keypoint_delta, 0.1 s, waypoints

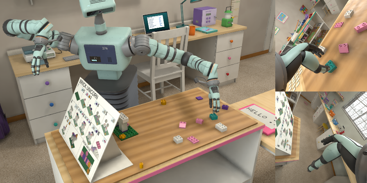R -466 466 1198, 0 100 -3, -20 -3 -98, 81, tips 13 -10 103, 18 89 104, 3 89 105. L 362 725 1223, -1 100 -3, -17 3 99, 41, tips 13 -12 104, 20 -66 105, 6 -66 105. Base. Camera 797, -2 45 89, 100 4 0

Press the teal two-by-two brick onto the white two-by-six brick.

R500500500499501499499501499t500500500 L508507500501501507505501498t500500500i500500500m500500500 B500500500
